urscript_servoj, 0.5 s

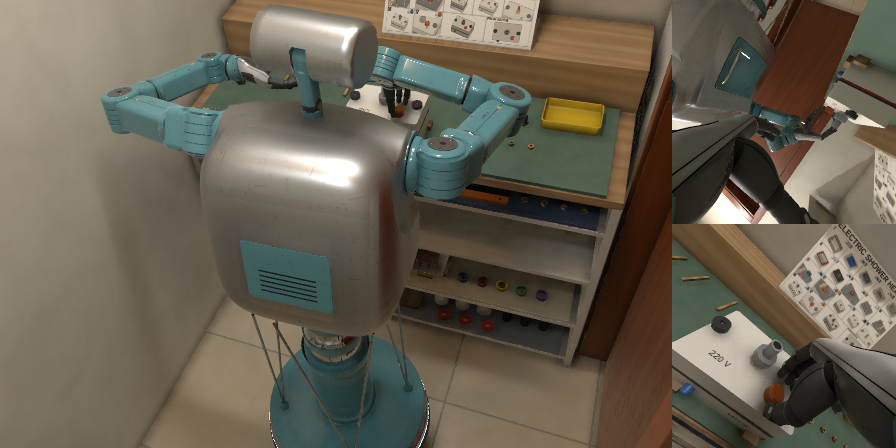R joints 83 20 -76 114 41 -104 86, 496 -41 942, 0 0 -100, 100 -9 0, 40, tips 15 19 125, 21 74 125, 4 74 126. L joints 62 73 -65 97 -1 66 -27, 486 222 1049, 62 -75 21, 75 65 12, 96, tips 15 22 118, 21 -116 118, 4 -117 120. Torso joints 255. Base. Camera -766 -414 1984, 60 28 -74, 32 -94 -10
servoj([1.4548, 0.3508, -1.3216, 1.9848, 0.7127, -1.8201, 1.5003]) # right
rq_move(149) # right
set_thumb([0.015, 0.019, 0.125]) # right
set_index([0.021, 0.074, 0.125]) # right
set_middle([0.004, 0.074, 0.126]) # right
servoj([1.0796, 1.2690, -1.1430, 1.7014, -0.0219, 1.1440, -0.4728]) # left
rq_move(0) # left
set_thumb([0.015, 0.022, 0.118]) # left
set_index([0.021, -0.116, 0.118]) # left
set_middle([0.004, -0.117, 0.120]) # left
set_torso([0.255])
set_base([0.000, 0.000, 0.0000])

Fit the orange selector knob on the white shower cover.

servoj([1.4331, 0.3559, -1.3384, 1.9887, 0.6875, -1.8062, 1.5078]) # right
rq_move(148) # right
set_middle([0.004, 0.073, 0.126]) # right
set_index([0.021, -0.117, 0.118]) # left
set_middle([0.004, -0.117, 0.119]) # left
set_base([0.000, 0.000, 0.0005])
